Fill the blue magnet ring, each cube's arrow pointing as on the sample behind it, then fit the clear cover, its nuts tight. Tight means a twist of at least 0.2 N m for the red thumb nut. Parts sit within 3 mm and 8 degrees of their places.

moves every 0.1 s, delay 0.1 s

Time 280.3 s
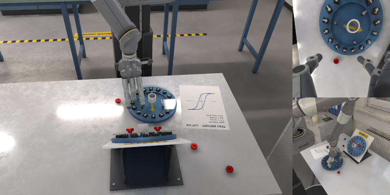C543 R481692468498600501521501402107t500430676i530624657m500559678r470621660e444534451

R479502504500507500500t500508499m500488500e480501511
R478503504500506500500t500509500m500488500e480501512
R479506503500506500500t500510500m500488500e481504512
R481511502500506500500t500510500m500488500e482510509
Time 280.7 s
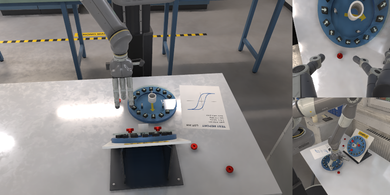C543 R471693469498600501511501401084t500438676i530624657m500545678r470621660e435534456

R485515501500505500500t500510500m500488500e484516506
R489519500500505500500t500510500m500489500e486520503
R493520499t500512500m500495500e490522501
R497520499500502501500t500512500m500496500e493522499
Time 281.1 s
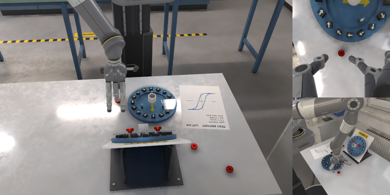C543 R465701469499600501503501400059t500449676i530624657m500532678r470621660e428541459

R500518500t500512500e496520498
R501514500t500512500e497516499
R500511500t500504500e497512499
R500508500t500506499i500498502m500488497r500502498e498509499
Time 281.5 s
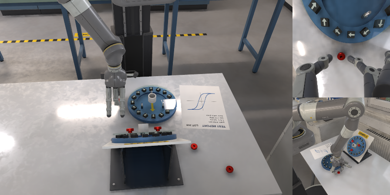C543 R465708469498600501502501400043t500463676i530624657m500529678r470621660e426549458

R500505500t500503500i500501500m500499500r500503497e499506500
R500502500t500505500e499503501
Rt500501500m500504501e499500500
Rt500507498i500496504m500490497r500502498
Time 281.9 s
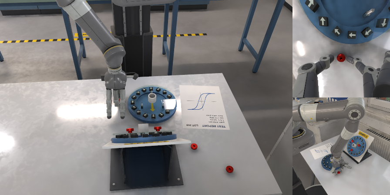C543 R465710469498600501502501400037t500467676i530625656m500527678r470621661e425552458

Rt500502500i500499500m500502500r500505496
Rt500504501m500497501
Ri500502498m500499502r500505496
Rt500503501m500497501
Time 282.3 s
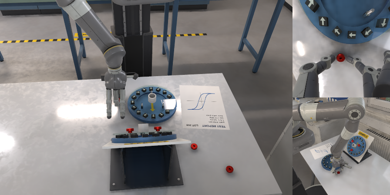C543 R465710469498600501502501400031t500470676i530623658m500525678r470622659e425552458

Rt500505500m500495500
Rt500505500m500495500
Rt500505500m500495500
Rt500502499i500499501m500497499
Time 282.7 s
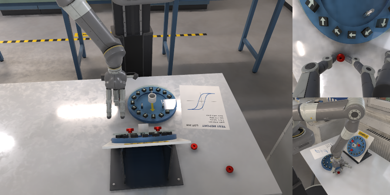C543 R465710469498600501502501400024t500474676i530625657m500521679r470625657e425552458

Rt500504498i500495504m500493497r500497503
Rt500506497i500493506m500489495r500493506
Ri500493506m500490496r500493506
Rt500507498i500492506m500490496r500492506
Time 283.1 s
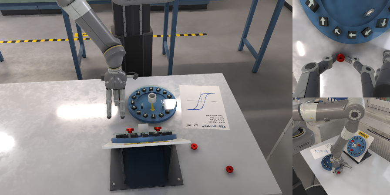C543 R465710469498600501502501400022t500474676i530620661m500519678r470621661e425552458

Ri500492506m500490497r500492506
Ri500492506r500492506
Ri500492505r500492505
Ri500492505r500492505
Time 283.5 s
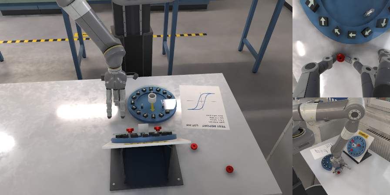C543 R465710469498600501502501400022t500475675i530611668m500519678r470612668e425552458

R500495500i500492505r500493504
R500486500i500492505r500492504
R501479500500497500500i500493504r500493504
R501476500500491499500
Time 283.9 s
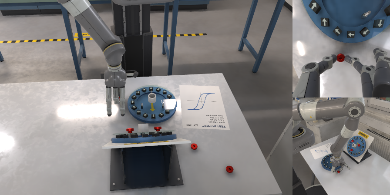C543 R465706469498600501502501400022t500475675i530602674m500520678r470602673e426549458

R502477499500486499500r500495502
R505480498500484500500
R510485497500484500500
R513491495500485500500i500498500r500498501
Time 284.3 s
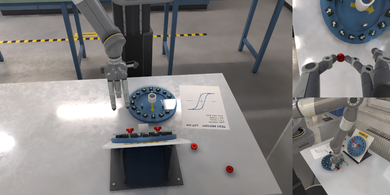C543 R467696469499600500523501403022t500475675i530598675m500520678r470596676e432537457

R515495494500485500500e522493490
R515497493500484500500i500498501
R515498494500484499500
R515498493500484499500
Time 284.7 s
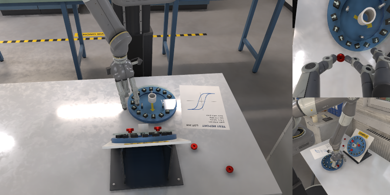C543 R473694466499600500546500411022t500475675i530596676m500520678r470595676e442533452

R515499493500484500500
R516500493500485500500
R518500493500485500500
R518500493500484500500
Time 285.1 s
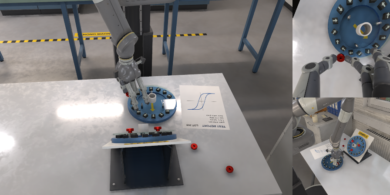C543 R480694463500600500566500425022t500475675i530596676m500520678r470594677e453532447

R518500494500484499500e523498493
R519499494500485499500e521498495
R518499493499485500500
R518501492499487500500
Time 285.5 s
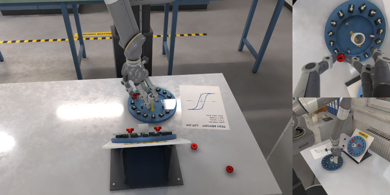C543 R488694461501600499582499443022t500475675i530596676m500520678r470594677e464531444

R516504493500491500500
R511508495500495500500
R507510496
R503510499
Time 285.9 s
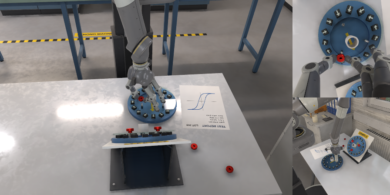C543 R494696458501600499588499453022t500475675i530596676m500520678r470594677e474532442

R501507500
hold
hold
hold
R500501499499500500500
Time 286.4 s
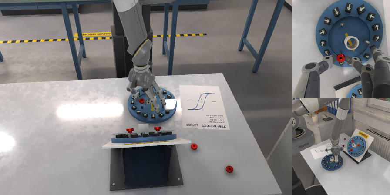C543 R494699458501600499588499453022t500475675i530596676m500520678r470594677e474535441

R501501499498500500500
R501502500
R500502500
R499502499
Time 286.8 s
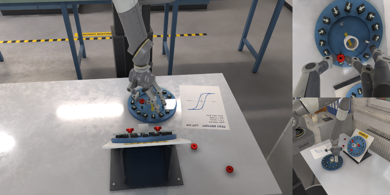C543 R494699457501600497588498453022t500475675i530596676m500520678r470594677e473536441

R499502500
hold
R500500500
hold
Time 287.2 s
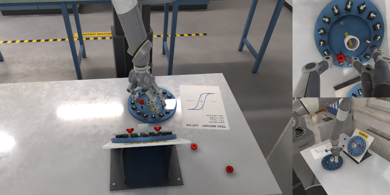C543 R494700457501600497588498453022t500475675i530596676m500520678r470594677e473537440

hold
R500501500
hold
R500502500
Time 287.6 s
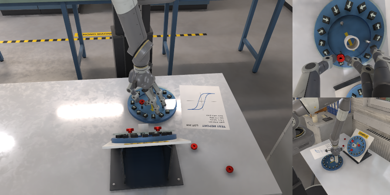C543 R494700457501600497588498453022t500475675i530596676m500520678r470594677e473537440

hold
hold
R500500500
hold
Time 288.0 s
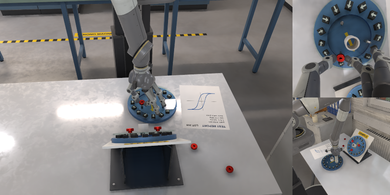C543 R494701457501600497588498453022t500475675i530596676m500519678r470594677e473538440

hold
R500501500
R501501501
R501502501
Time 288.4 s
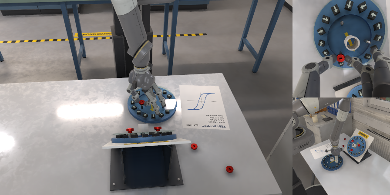C543 R494701457501600497588498453022t500475675i530596676m500519678r470594677e473538440

hold
R501501500
hold
hold
R501501500500512500500
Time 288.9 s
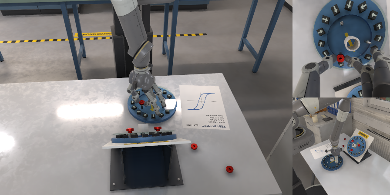C543 R494701457501600497588498453021t500474676i530596676m500519678r470594677e473539440

R501501500500525500500e481506502
R500501500500529499500e476507502
R500501500500529499500e478507502
R500501500500529500500e479507503
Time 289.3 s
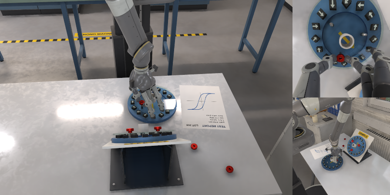C543 R494701457500600497567498426021t500474676i530596676m500519678r470594677e467540440

R500500500500530500500e479507504
R500500500500530500500e479508504
R500501500500529500500
R500501500500529500500
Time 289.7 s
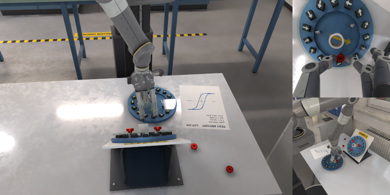C543 R495701457498600498528498404021t500474676i530596676m500519678r470594677e459543442

R499500500500529500500e479509505
R500501500500529500500
R500501500500527500500
R500501500499516500500
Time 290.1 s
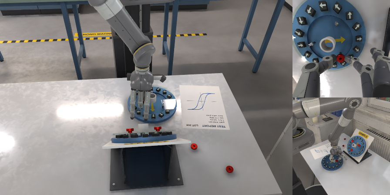C543 R495701457497600499483498401021t500474676i530596676m500519678r470594677e451547444

R500501500
R500500500500500499500
hold
R500501500500500500500
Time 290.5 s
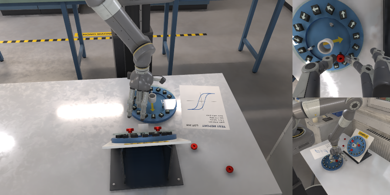C543 R495701457498600499474498403021t500474676i530596676m500519678r470594677e448548445

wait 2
Rt500505499i500499500m500492497
Rt500502500i500499500m500497499
Rt500499500i500501500m500501500
Rt500498500i500501500m500502500
Rt500496500m500503500
Rt500496500m500504500
hold
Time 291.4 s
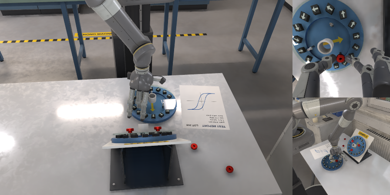C543 R495702457497600498474498403026t500472676i530596676m500521678r470594677e448548445

Rt500499500i500514492m500505500r500515492
Rt500501500i500521487r500519489
Rt500501500i500520487r500523485
Ri500514490r500516489
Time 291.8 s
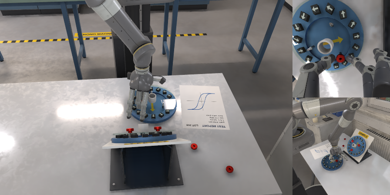C543 R495702457497600498474498403033t500470676i530607671m500526678r470605671e448548445

Ri500510492r500511492
Ri500507494r500507495
R500500500500497500500r500504497
R501500500500481500500e510495497
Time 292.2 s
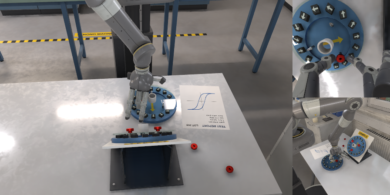C543 R495702457497600498474498403034t500470676i530622659m500527678r470623659e448548445

R501499500501465500500i500501499e521489495
R501499500501458500500i500501499e528486493
R501499501501457500500e531486493
R500499501501457500500e533487494
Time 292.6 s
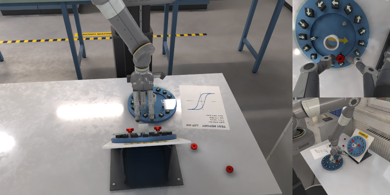C543 R495702457498600498519499402034t500470676i530624657m500527678r470624657e456544443

R500499501501458501500e534489494
R500499500501458501500e534490495
R500500500501458501500
R500499500500457501500
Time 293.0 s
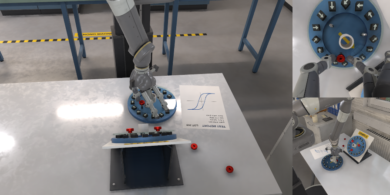C543 R495701458499600499575500434034t500470676i530625657m500527678r470624657e470539440

R500498500500460501500
R500499501501476501500
hold
R500500499500500500500
